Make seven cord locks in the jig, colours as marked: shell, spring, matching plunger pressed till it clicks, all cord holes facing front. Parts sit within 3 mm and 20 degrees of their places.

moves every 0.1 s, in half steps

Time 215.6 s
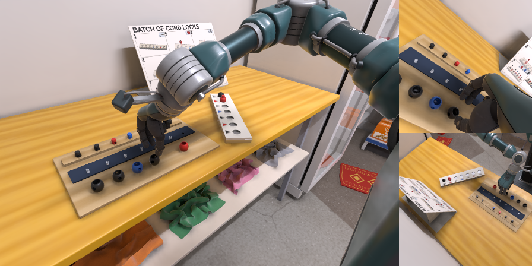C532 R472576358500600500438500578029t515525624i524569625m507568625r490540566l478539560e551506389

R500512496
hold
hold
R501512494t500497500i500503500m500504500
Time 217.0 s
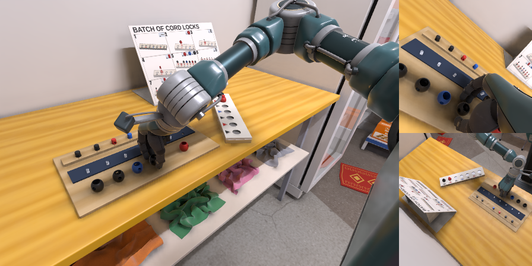C532 R472583357500600500438500578031t515524625i524569625m507571625r490540566l478539560e548510389

Rt500505500i500495500m500496500
R499498497t500505500i500495500m500496500
Rt500504500i500495500m500496500
Rt500504500i500494500m500496500
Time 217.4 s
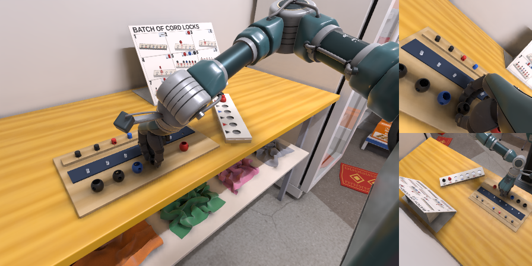C532 R472583357500600500438500578021t515529625i524564626m507566625r490540566l478539560e548510389

Rt500502499i500498499m500499500
Rt500507498i499498499m499498499r500500499l501501498
Rt501509498i499498499r500500497
Rt501509498i499496499m500497499l501500497
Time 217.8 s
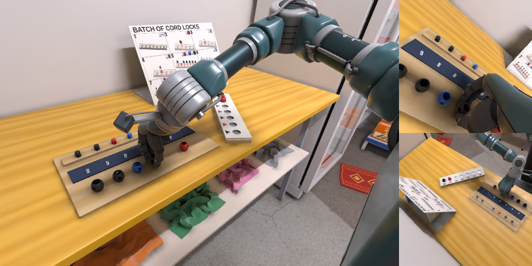C532 R472583357500600500438500578019t515530624i524563625m506566625r490540565l479539558e548510389

Rm500496499r500500497l500500497
Rt500507498r500500497
Rr500500497l500500498
Rr500500497l500501498
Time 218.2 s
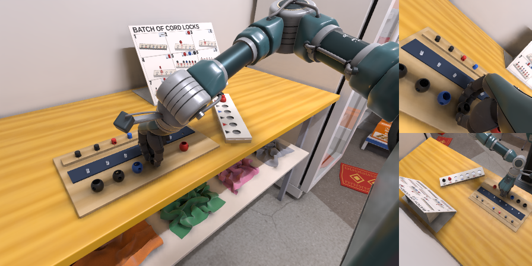C532 R472583357500600500438500578019t515531624i523563626m506566625r490540561l479539555e548510389

R501496498
R502482496
R503466499r500501499l500501498
R512448516500508500500
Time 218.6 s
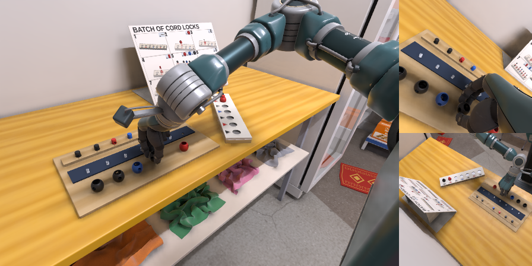C532 R472580357500600500438500578019t515531624i523563626m506566625r490540559l479541553e549508389

R527438538500516500500
R541450557500526500500r499501499
R548470569501534498500
R550488576501538498500
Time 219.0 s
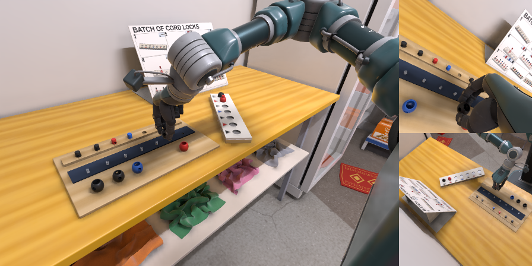C532 R480570369500600500453500589019t515531624i523563625m506566625r490541558l478541552e560503392

R550496576500538500500e552500512
R549498578500538500500e550502511
R549498578501538498500e546504509
R548500575501536498500
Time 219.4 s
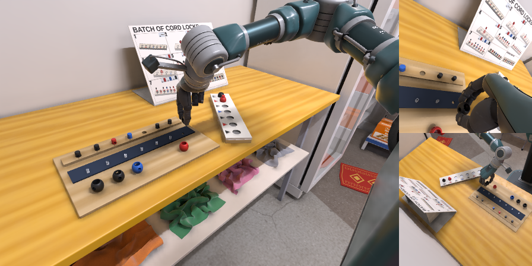C532 R491569387500600499481501598019t515531624i523563625m506566625r490541558l478541552e571504394

R549502574503538499500
R549500574502538501500
R548496575500538500500
R550498576501538498500
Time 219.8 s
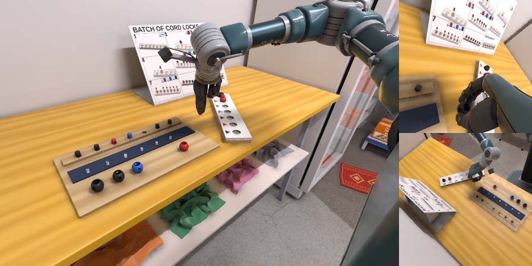C532 R502569404499600499509501600019t515531624i523563625m506566625r490541558l478541552e580506396

R550500574501538498500
R551500573500536500500
R549500572502536501500e522504501
R549502574503538499500
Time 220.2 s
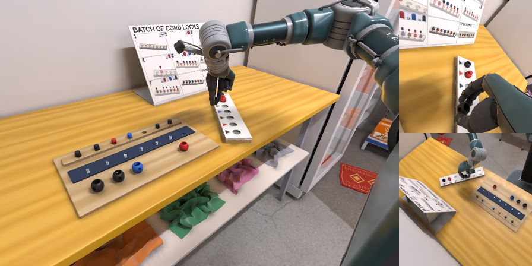C532 R513570421499600499537501593019t515531624i523563625m506566625r490541558l478541552e586508396

R545506572503538499500
R545520572500532500500
R542528569500524500500
R529534543502514501500
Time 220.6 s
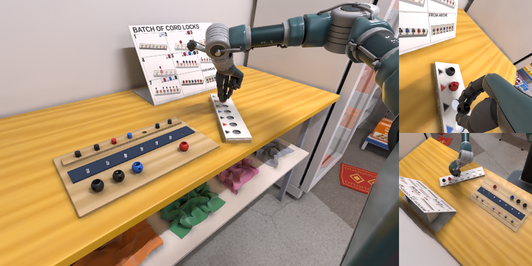C532 R523574437500600499558501582019t515531624i523563625m506566625r490541558l478541552e588511397

R511532516503506499500
R502520501
hold
hold
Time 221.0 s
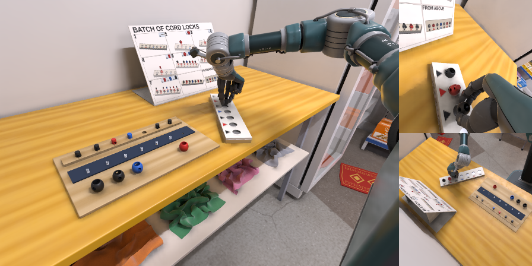C532 R524578439500600500560500580019t515531624i523563625m506566625r490541558l478541552e588513397

hold
R500500496500494500500
R499502493500490500500
R501504494500488500500
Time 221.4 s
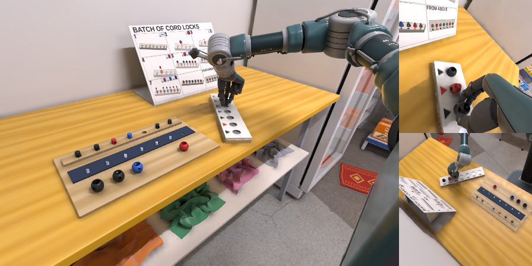C532 R524579439500600500556500583019t515531624i523563625m506566625r490541558l478541552e588513397

R500506496500486500500
R499510497
R499510497t499506498m500496498r500501499
hold
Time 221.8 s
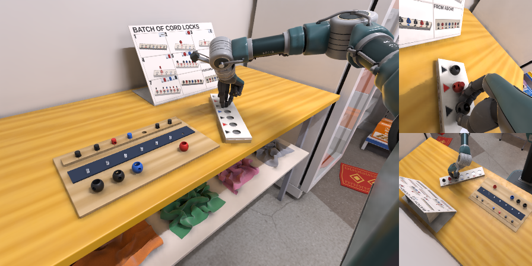C532 R524581439500600500552500586019t515530624i523563625m506565625r490542557l478541552e590514397

hold
hold
R499500497
R498500499
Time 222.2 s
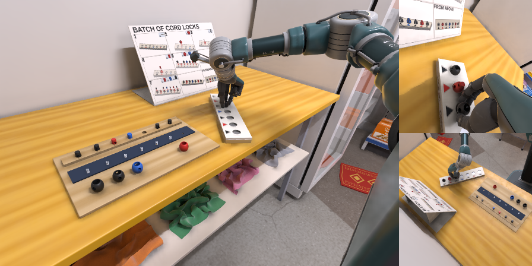C532 R524581439500600500552500585019t514530624i523562625m506565625r490542557l478541552e590514397

hold
R500500500
Rt502507499
hold
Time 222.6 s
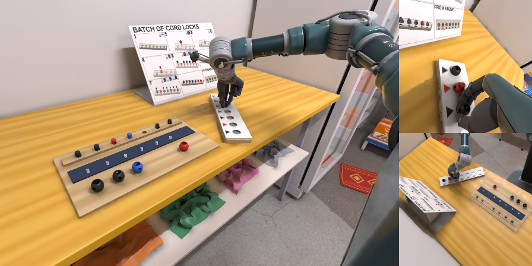C532 R524581439500600500552500586019t514530624i523562625m506565625r490542557l478541552e589514397

hold
Rt501504499i500499499m500498499
R499500497t500500499i500499500m500499500
Rt500499500i500501500m500501500
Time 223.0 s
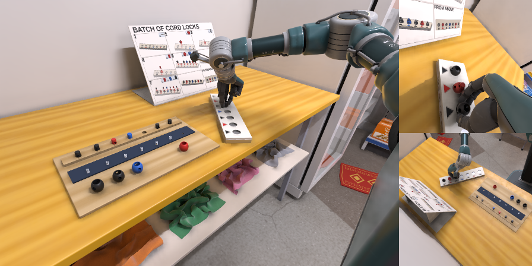C532 R524581439500600500552500586020t514529624i524562625m506566625r490542557l478541552e589514397

Rt500498500i500502500m500502500
Rt500498500i500503500m500503500
Rt500497500i500503500m500503500
Rt500496500
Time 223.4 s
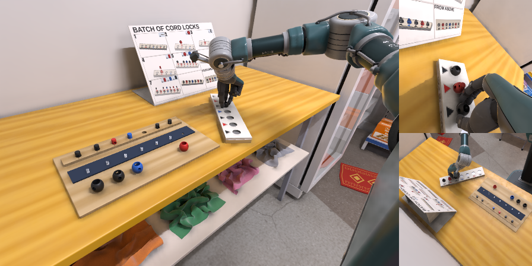C532 R524581439500600500552500585024t514528624i523565625m506569625r490542557l478541552e589514397

Rt500496500i500502500m500499500
Rt500496500i500502500
hold
R502488496
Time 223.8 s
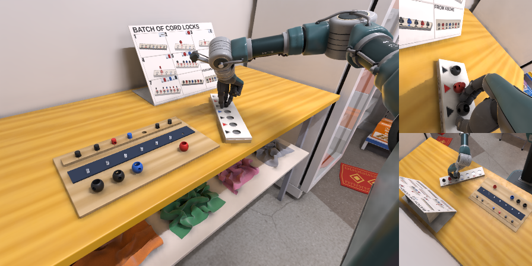C532 R524581439500600500552500586028t513524624i523567625m506568625r490542557l478541552e589514397

R502472496
R495458487502496501500t501501500i500502500m500501500r500498502l500499502
R481450470500488500500r500499504l500500503
R469456456500478500500l500499503
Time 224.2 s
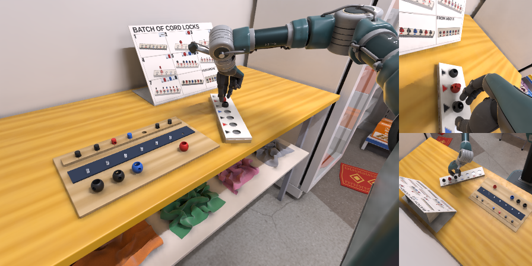C532 R521572435500600500546500589029t514524624i523569625m506568625r490541560l478541554e590511396

R463472449500470500500r500500502l501498503e500480496
R464486447500466500500r500500502l501498503
R466492448500462500500r500500502l501499503
R469496451500462500500r500500502
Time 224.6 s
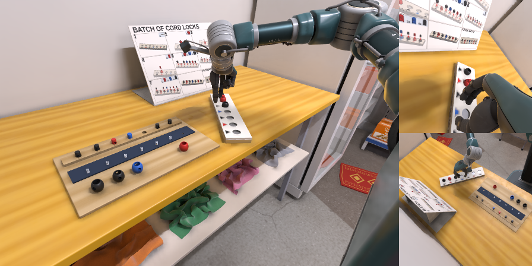C532 R513569424500600500521500598029t514525624i523569625m506568625r490541563l479539557e590508396

R470498454500462500500r500500502l500500502
R470498454500462500500r500500502
R471498452499462502500r500500502
R470498450499464502500
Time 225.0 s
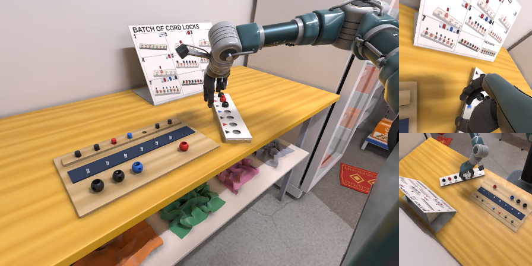C532 R507569414500600500492500600029t514525624i523569625m506568625r490541565l478539559e591508396

R469498451500464500500r500499501
R467500451500462500500
R470500450500462500500
R470500448500462500500
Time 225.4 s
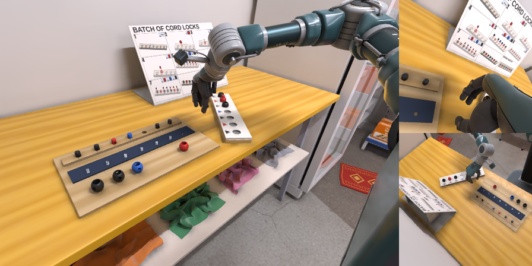C532 R500569404500600500465500594029t514525624i523569625m506568625r490540566l478539559e590508396

R470498450499462502500e498494499
R471498452499462502500
R471496452500464500500
R469498451500464500500
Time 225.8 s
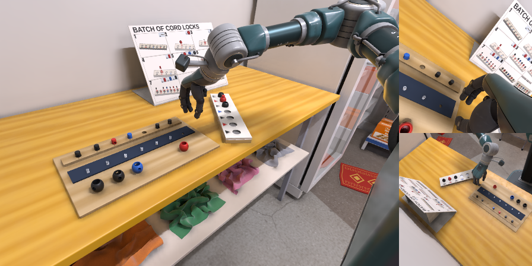C532 R493569394500600500440500580029t514525624i523569625m506568625r490540566l478539559e588507396

R469498451500462500500
R469500451500462500500
R468500453499462502500
R466502452499462502500
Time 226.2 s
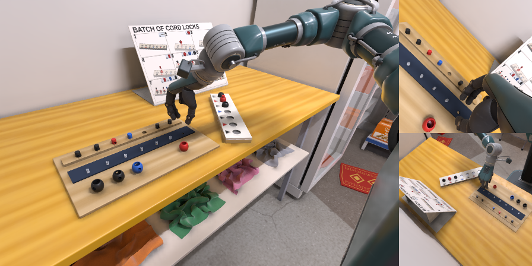C532 R486569384500600500419500559029t514525624i523569625m506568625r490540566l478539559e585507396

R469502451500464500500
R471500452500464500500
R471500452500462500500e478498499
R471500452500462500500e477496499
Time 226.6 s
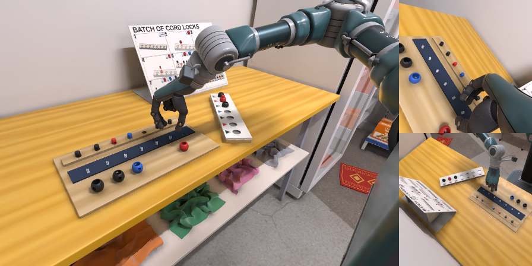C532 R480570374500600500406500534029t514525624i523569625m506568625r490540566l478539559e579507396

R469498451499462502500e475498498
R470496450499464502500
R470498450500464500500
R470504450500462500500
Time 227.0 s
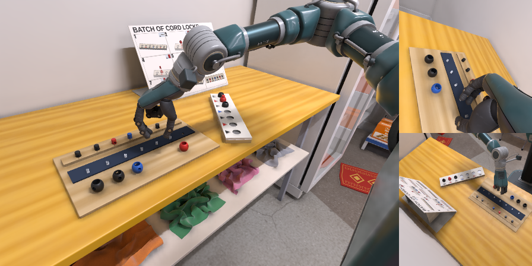C532 R473569363500600500400500506029t514525624i523569625m506568625r490540566l478539559e573506395

R471508450500462500500
R469512447500464500500
R463520440499468502500
R468528449500476500500
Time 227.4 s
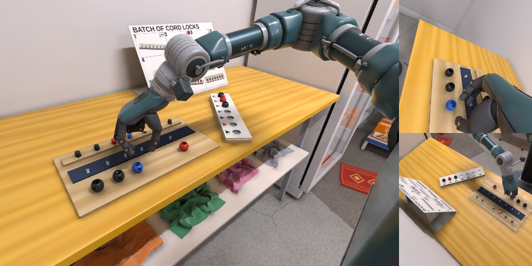C532 R465573351500600500402500481029t514525624i523569625m506569625r490540566l478539559e563509394

R482532470
R494524489499498502500
R500512496
R501502498500500500500
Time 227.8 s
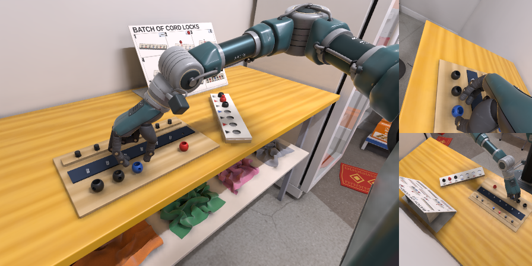C532 R464577349499600500402500478029t514525624i523569625m506569625r490540566l478539559e559512393

hold
hold
R500514500t501497500i500503500m500504500e496500498
R500526500e496508500
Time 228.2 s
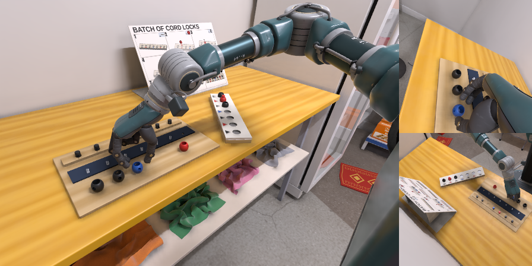C532 R464580350500600500402500478032t515523624i523570625m506570625r490540566l478539559e558512393

R498526499
R498520499
hold
hold
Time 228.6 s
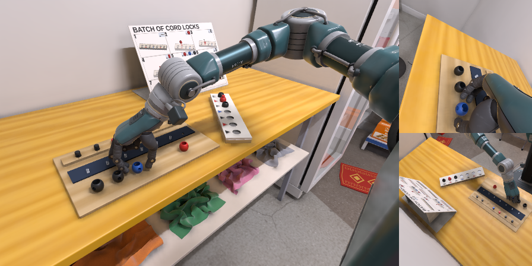C532 R463583350500600500402500478035t515522624i524572625m506572625r490540566l478539559e558514394

R500500496
hold
hold
R501500498
Rt500503500i500498500m500497500
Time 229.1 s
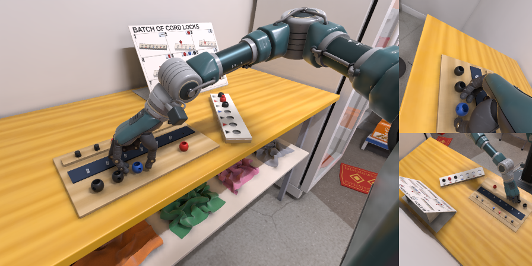C532 R463583350500600500402500478035t515522624i524572625m506572625r490540566l478539559e557514393

Rt500504500i500496500m500496500
Rm500496500
Rt500503500i500496500m500496500
Rt500503500i500496500m500496500
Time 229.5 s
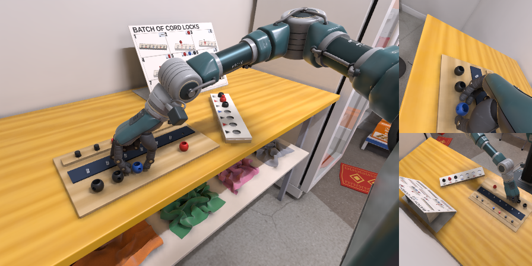C532 R463583350500600500402500478026t515526624i524567625m506567625r490540566l478539559e557514393

Ri500496500m500496500
Rt500503500i500496500m500496500
Rt500503500i500496500m500496500
Rt500498500i500496500m500496500
Rt500501500i500499500m500499500
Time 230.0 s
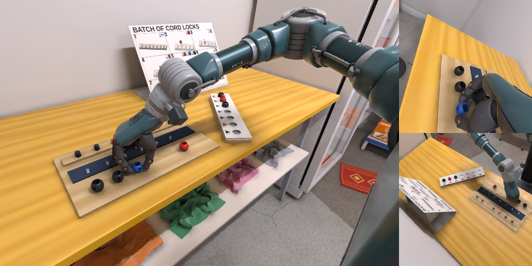C532 R463583350500600500402500478021t515527624i524563625m506563625r490540566l478539559e557514394

Rt500507498i500499499m500499499r500501498l501501499
Rt501509498r500500497l501501497
Rt501509498i499498499m500497499
R499496497t500506499i499496499r500500497
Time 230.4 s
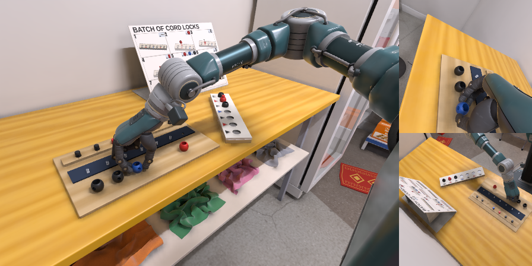C532 R463583350500600500402500478020t515529624i524563625m506564625r490540563l479540557e557514394

R499482497r500500497l500500498
R502466501500502500500l500500498
R516448514500510500500i500497500r500500497l500500498
R529440528500520500500
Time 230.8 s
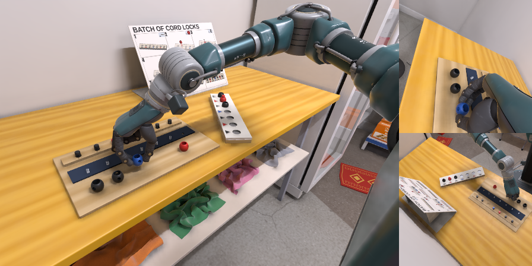C532 R465576351500600500402500481020t515528624i524562625m506563625r490540560l479540554e560511394

R535454539500528500500t501507499r500501498l500501498
R534474543500534500500
R533488540500536500500e540484502
R533494539501536498500r500501499l500501499
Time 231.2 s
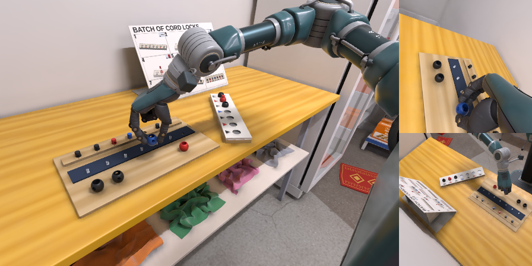C532 R472569361499600500400499505019t515529624i524563626m506563625r490541558l478541553e571506395

R533498540501536498500
R533500540500536500500
R534498541500538500500
R535498539501538498500
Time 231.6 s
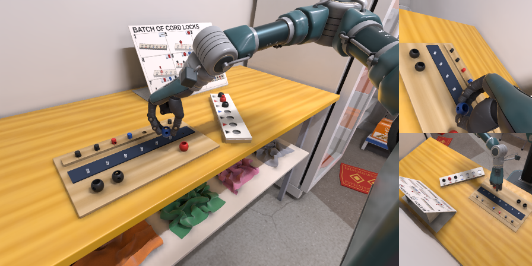C532 R480569370499600499406500533019t515529624i524563626m506563625r490542558l478542552e578506396

R535498539503536499500
R533500539503536499500
R533502540500536500500
R533502540500536500500
